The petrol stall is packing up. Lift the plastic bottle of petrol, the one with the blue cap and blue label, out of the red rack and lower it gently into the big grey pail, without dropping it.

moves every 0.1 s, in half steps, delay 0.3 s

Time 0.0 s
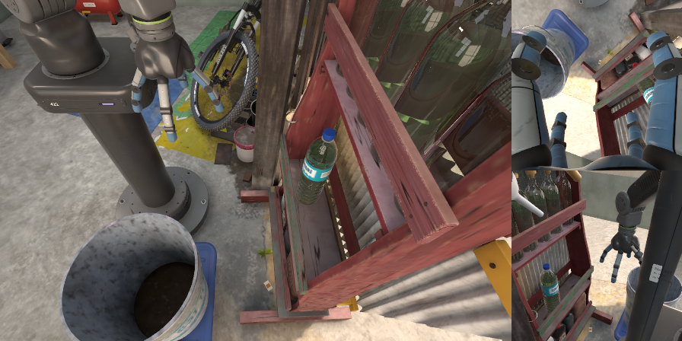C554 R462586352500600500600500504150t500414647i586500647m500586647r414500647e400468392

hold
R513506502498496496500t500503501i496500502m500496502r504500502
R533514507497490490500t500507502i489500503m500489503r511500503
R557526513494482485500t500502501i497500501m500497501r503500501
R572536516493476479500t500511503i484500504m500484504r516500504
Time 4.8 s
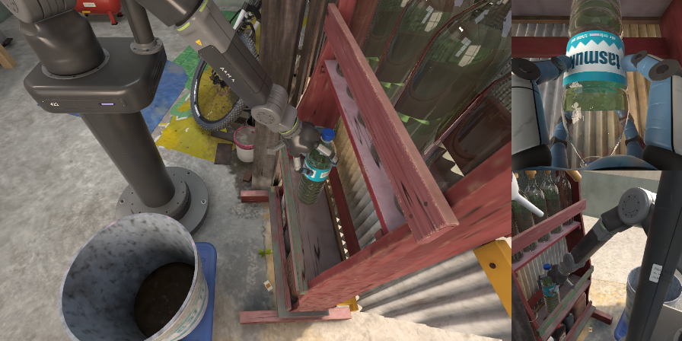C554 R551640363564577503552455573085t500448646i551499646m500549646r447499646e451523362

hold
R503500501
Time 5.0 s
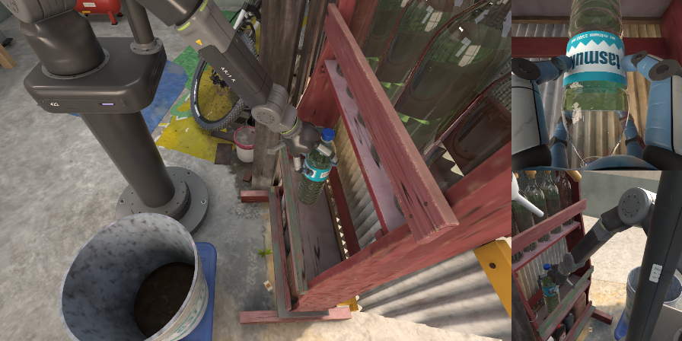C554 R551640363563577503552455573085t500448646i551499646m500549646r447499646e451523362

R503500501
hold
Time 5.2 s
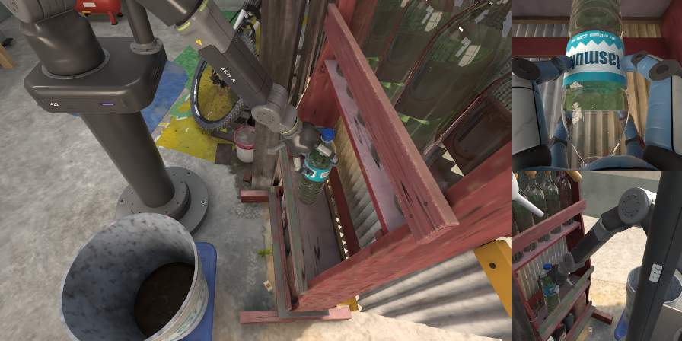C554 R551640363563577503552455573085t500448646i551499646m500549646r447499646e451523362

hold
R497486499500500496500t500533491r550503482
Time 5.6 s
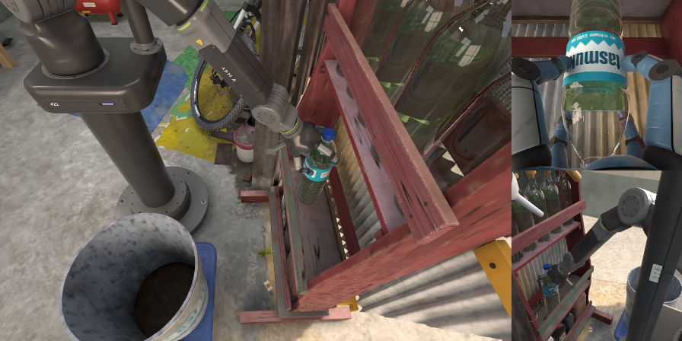C554 R552640363563577503552455573085t500448646i551499646m500549646r447499646e451523362

R486432499500500475500
R474416498501500472500e440462444
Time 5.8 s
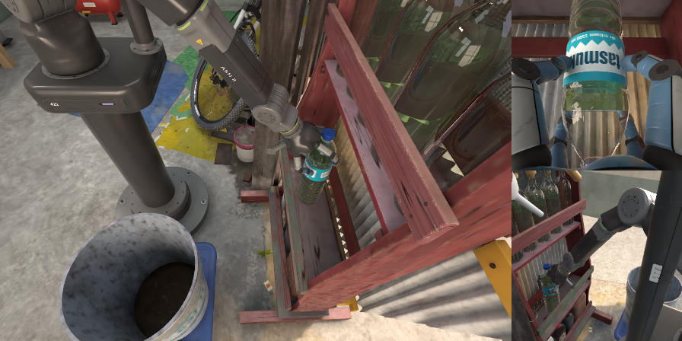C554 R551640363563578503552455573085t500448646i551499646m501549646r447499646e451523362

R470416498501500472500e435464442
R464412497503500476500e432460450
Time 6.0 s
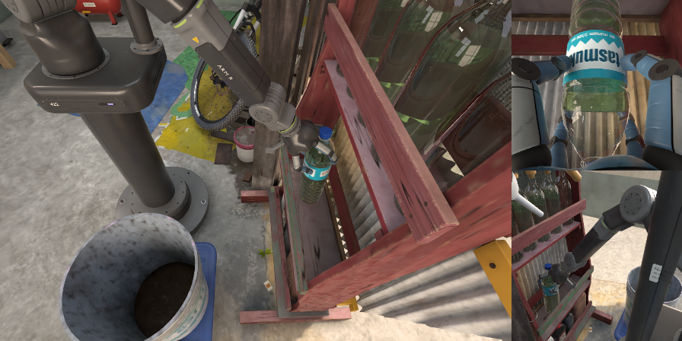C554 R551637363566575503550454573084t500448646i551498646m502548646r448499646e449521360

R462412497501498481500i449504479m497452479r548504482
R458410498502498487500
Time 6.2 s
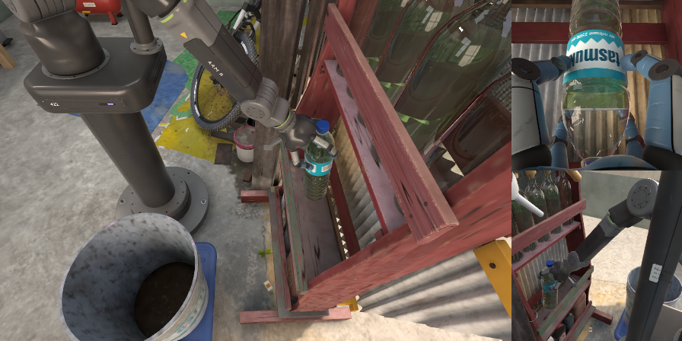C554 R549631363571570503546450573084t500448646i551498646m502548646r448499646e445517356

R455410497
R451414497
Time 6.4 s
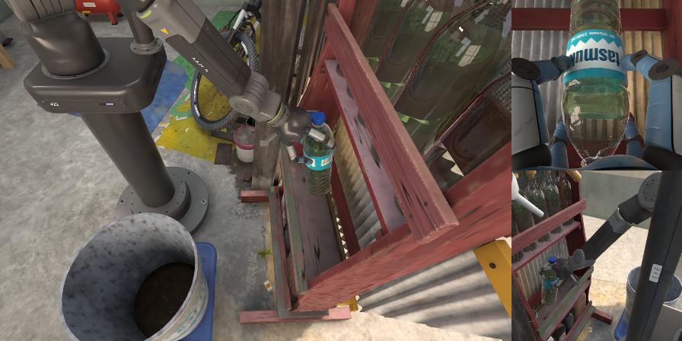C554 R546623363577564503543446573084t500448646i551498646m502548646r449499646e439513352

R444420496500500500500
R433424493499502503500
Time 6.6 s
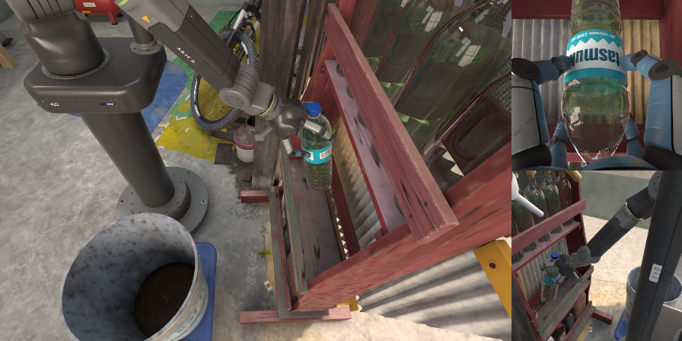C554 R542616363579561503540444573084t500448646i551498646m502548646r448499646e434508350

R424426489498502505500
R415428473498506510500
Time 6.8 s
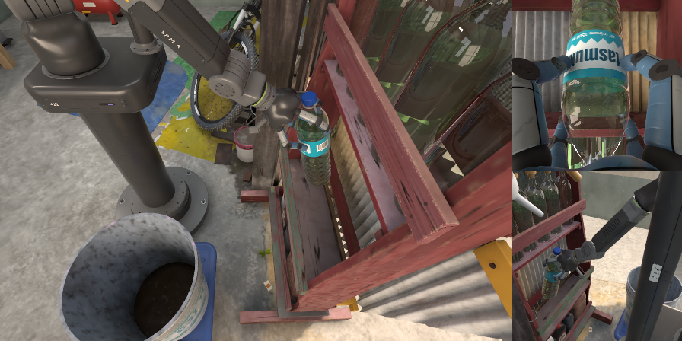C554 R538608362579561504540444572084t500448646i551499646m502548646r448499646e428502350

R409432458500510513500
R402442444501514515500m496452479r547505482
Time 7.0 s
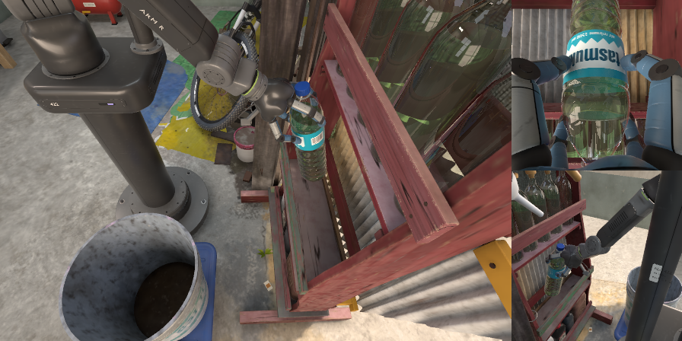C554 R533602362579562503541444572084t500448646i551499646m502548646r448499646e422495352

R398452437500516513500
R396462429500516509500
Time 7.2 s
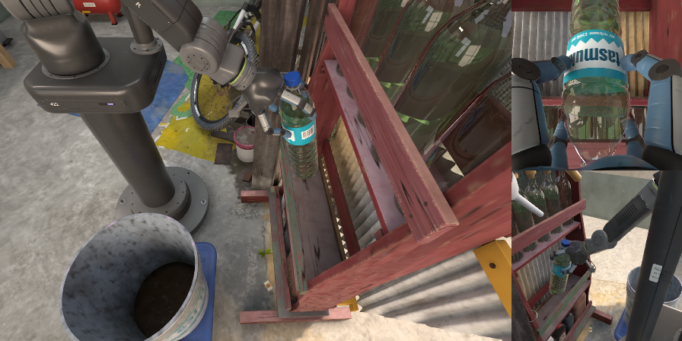C554 R526596360577564502543446572084t500448646i551499646m502548646r448499646e415489355

R397466421501516506500
R399470413501518506500
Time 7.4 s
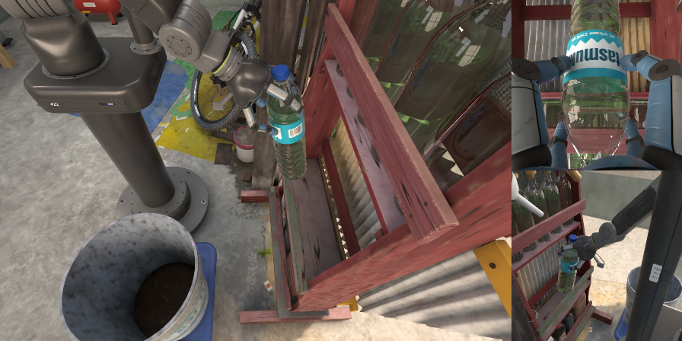C554 R517590356574568499549448570084t500448646i551499646m502548646r448499646e407483358

R403472411501518506500
R405476408500518504500
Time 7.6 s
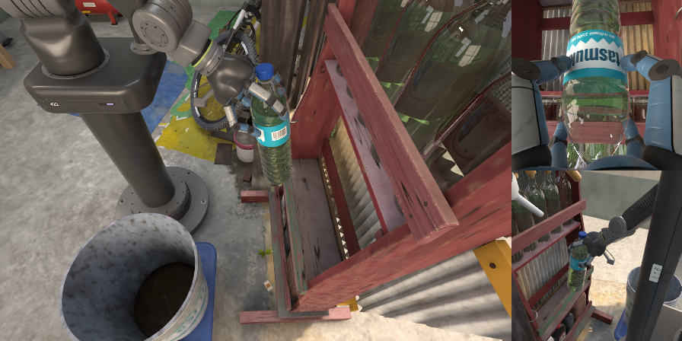C554 R508587350571570496554450568084t500448646i550499646m502548646r448499646e398479360

R406480405502518504500m495451479
R409486401502518504500
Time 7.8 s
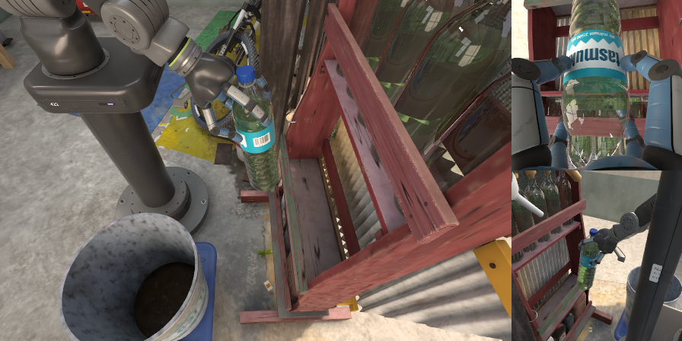C554 R499585343569572492558451565084t500448646i550499646m502548646r448499646e389478360

R410492403502518504500
R412496400500518504500
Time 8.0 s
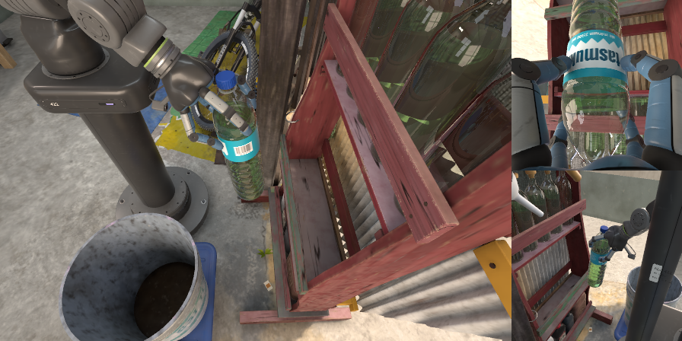C554 R491583335567574489563452561084t500448646i550499646m502548646r448499646e381478361

R411498398500518504500
R415498396501518506500e459516495
